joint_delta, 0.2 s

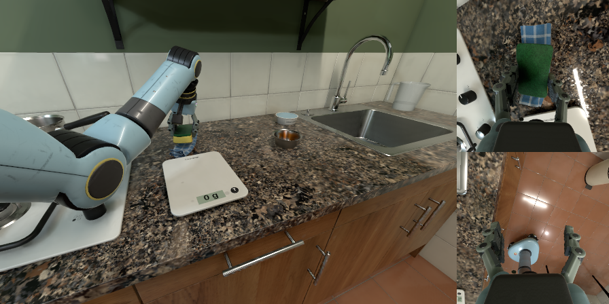R joints 68 12 47 -1 -106 12, 672 -389 157, 12 -13 -98, -39 -92 7, 104. L joints 41 12 78 -7 -101 14, 613 407 53, 24 31 -92, 41 -89 -19, 52. Torso joints 494. Head 24 29. Camera 155 38 289, 80 36 -48, 41 -91 0

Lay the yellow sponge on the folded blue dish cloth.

L488501480495533513499
